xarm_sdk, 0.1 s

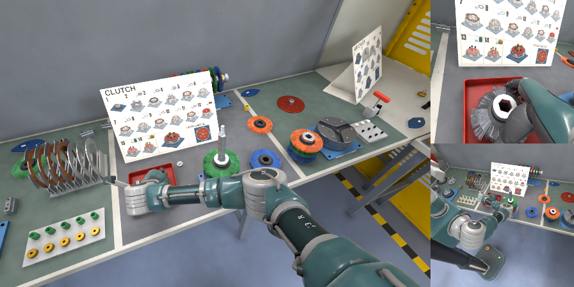R 512 214 21, 13 31 -94, 94 -35 1, 96, tips 15 -20 119, 21 115 120, 4 113 122, -12 109 120, -28 102 104. Base. Head -3 49. Camera 132 -5 690, 66 -4 -75, -6 -100 0
arm.set_servo_cartesian([512.2, 213.8, 21.2, 179.3, -19.6, 69.5])
arm.set_gripper_position(850)
arm.move_thumb(15.1, -20.3, 118.7)
arm.move_index(21.3, 114.6, 119.7)
arm.move_middle(3.7, 112.7, 121.9)
arm.move_ring(-12.4, 109.0, 120.4)
arm.move_little(-27.8, 101.6, 103.7)
base.move(0.0, 0.0, 0.0)
head.move(-3.4, 48.6)

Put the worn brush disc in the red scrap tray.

arm.set_servo_cartesian([512.4, 213.6, 21.5, 179.3, -19.6, 69.5])
arm.move_thumb(12.1, -14.3, 120.7)
arm.move_index(20.3, 103.6, 123.7)
arm.move_middle(4.7, 109.7, 121.9)
arm.move_ring(-11.5, 106.8, 121.1)
arm.move_little(-28.3, 103.5, 102.3)
